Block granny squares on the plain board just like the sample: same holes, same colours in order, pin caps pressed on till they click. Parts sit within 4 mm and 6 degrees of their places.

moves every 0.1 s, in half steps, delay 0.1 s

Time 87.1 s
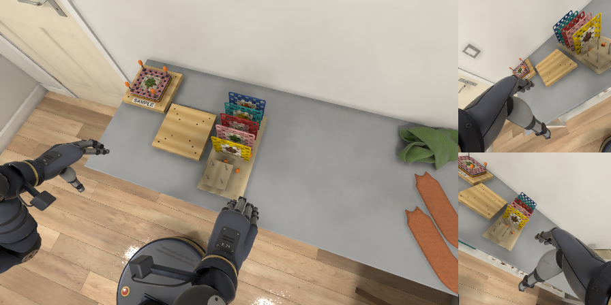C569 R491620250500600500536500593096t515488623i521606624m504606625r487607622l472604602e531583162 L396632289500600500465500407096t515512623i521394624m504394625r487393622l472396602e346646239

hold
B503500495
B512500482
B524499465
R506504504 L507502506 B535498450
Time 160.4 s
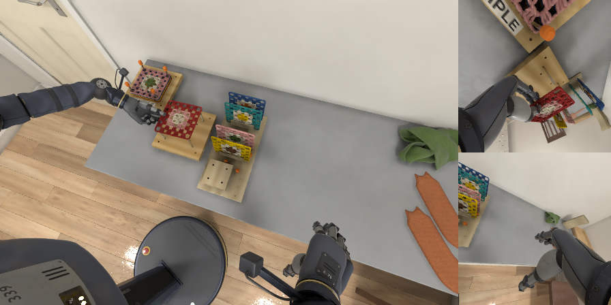C569 R531620240500600500567500574096t515488623i521606624m504606625r487607622l472604602e537583144 L427667352595500468500400500001t515462624i524446626m505446625r490458556l478458550e334605313

L503536500501504504500
L500534503504500510500t502486495i499508497m500506498
L498532501507500523500t501495498i500503499m500502499
L500528500512500535500t500501500i500499500m500499500
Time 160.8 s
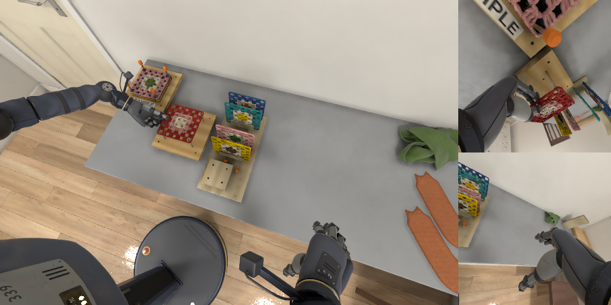C569 R531620240500600500567500574096t515488623i521606624m504606625r487607622l472604602e537583144 L428674352594504466504400498001t515462624i524446626m505446625r490458556l478458550e337608313

L502520499514500544500t500502500i500497500m500498500
L503516497515500548500t500503500i500496500m500496500
L503510497514500544500i500497500
L504506499513500536500i499498500
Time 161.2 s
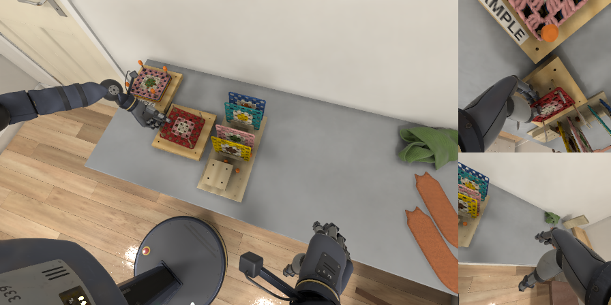C569 R531620240500600500567500574096t515488623i521606624m504606625r487607622l472604602e537583144 L428681352587538469536408487008t515465624i524443626m505443626r490458556l478458550e340602318

L503504500510498526500t500499500
L503502500504498517500t500499500
L502502499502500509500
hold
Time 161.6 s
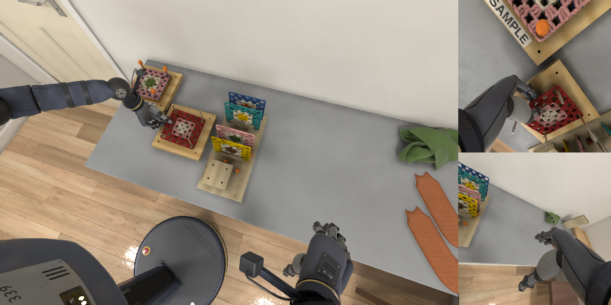C569 R531620240500600500567500574096t515488623i521606624m504606625r487607622l472604602e537583144 L428683352579554472551416483009t515466624i523441626m505441626r490458556l478458550e342601320

hold
hold
L483502504t500502500i500497500m500497500r500500503l500501503
L470504508r500501504
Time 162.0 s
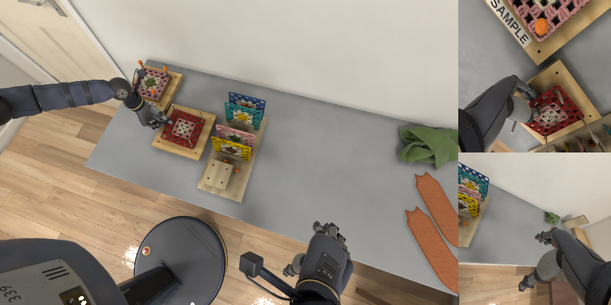C569 R531620240500600500567500574096t515488623i521606624m504606625r487607622l472604602e537583144 L428683352579555472552416482009t515466624i523441626m505441626r490458556l478458550e342601320

L468502509m501497500r500503504l501502506
L477502507m501496500r500502505l500501503
Li501500500r500500504
Lm501495501r500500504l500500502
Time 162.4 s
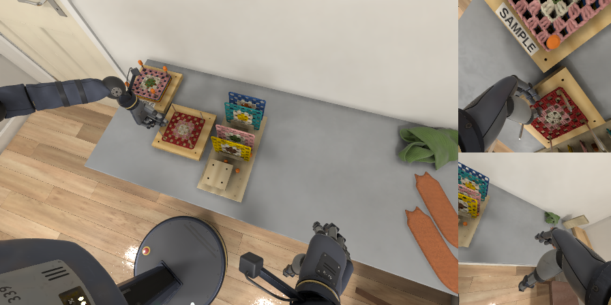C569 R531620240500600500567500574096t515488623i521606624m504606625r487607622l472604602e537583144 L422683354579555472552416482012t515467624i523438626m506442624r490460563l478460556e339600319

L500502500m501494502
Lr500500502
L500498500500502500500m501493503l500500502
L498474501505508503500r500500501
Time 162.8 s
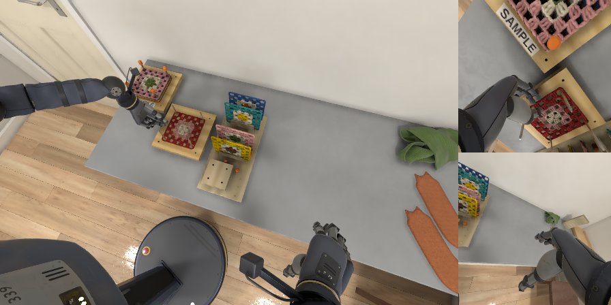C569 R531620239500600500567500574096t515488623i521606624m504606625r487607622l472604602e537583144 L422683354579555472552416482013t515467624i524439626m507440624r490460565l478460558e339599319

L498442501511516506500t500504500i500496499m500489502
L513410499518528508500i500496500m499496500l501500501
L533392492526540512500t500504500m499500499
L555394481533548516500
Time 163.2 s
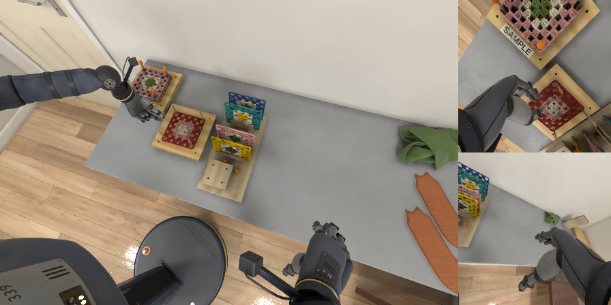C569 R531620240500600500567500574096t515488623i521606624m504606625r487607622l472604602e537583144 L424666353569564465551424461022t515471624i524435626m506432626r490460566l479461559e337593321

L570408471536552517500e538494525
L580424465536552517500e555504529
L583436462537552518500e570512532
L590450457537554518500e586518532
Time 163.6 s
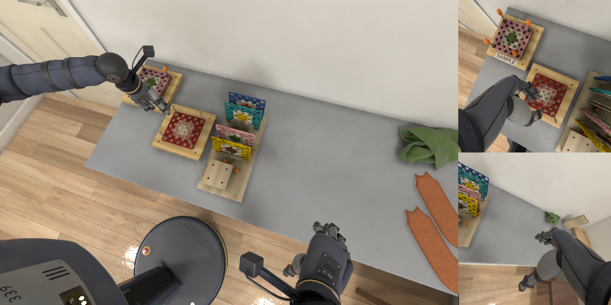C569 R531620240500600500567500574096t515488623i521606624m504606625r487607622l472604602e537583144 L437651347548579463540442429022t515472624i524435626m506434626r490460566l479461559e344592325

L597462450536554517500
L607474444534552518500
L615484440534552518500
L619492439536552517500e635510510
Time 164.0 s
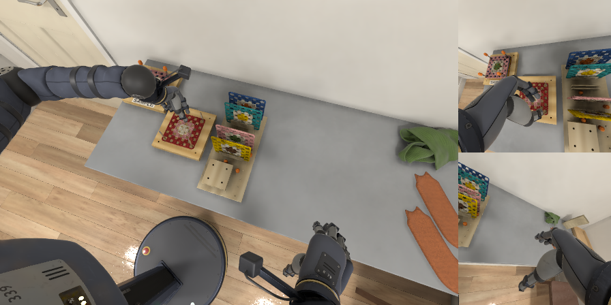C569 R531620240500600500567500574096t515488623i521606624m504606625r487607622l472604602e537583144 L457644336523593472513468406022t515472624i524435626m506434626r490460566l479461559e365596331

L618498440534550515500e635502500
L604508446530542513500e618502490
L588518452525534510500e601504482
L572520461518526508500
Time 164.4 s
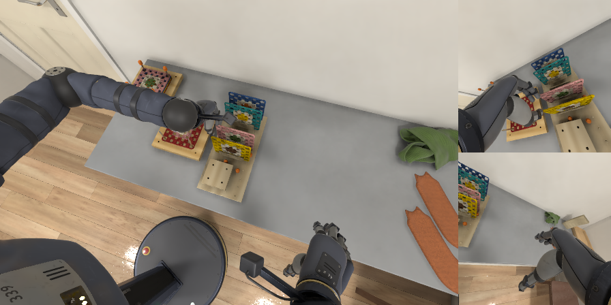C569 R532620240500600500567500574096t515488623i521606624m504606625r487607622l472604602e537583144 L482646323504600492479493402022t515472624i524435626m506434626r490460566l479461559e398598330

L559518470514520507500
L540514479508514503500
L524510487506508500500
L510504494503504500500
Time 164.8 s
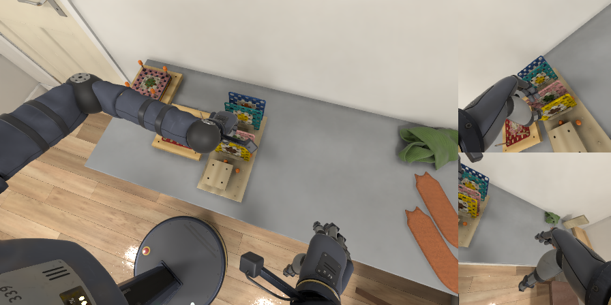C569 R532620240500600500567500574096t515488623i521606624m504606625r487607622l472604602e537583144 L491648319500600499469499405022t515472624i524435626m506434626r490460566l479461559e408599326

hold
hold
hold
L498518504
L498538507
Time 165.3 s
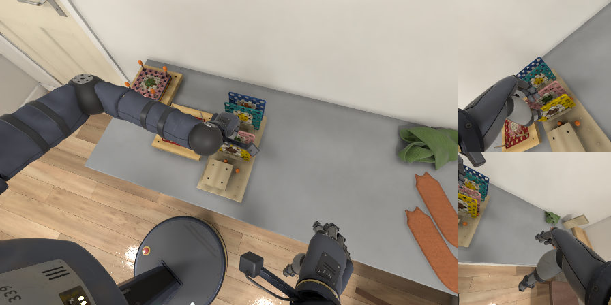C569 R531620240500600500567500574096t515488623i521606624m504606625r487607622l472604602e537583144 L492649318500600500468500405022t515472624i524435626m506434626r490460566l479461559e409599326

L497546505
L498540501
L497532500
L499520498e497504500
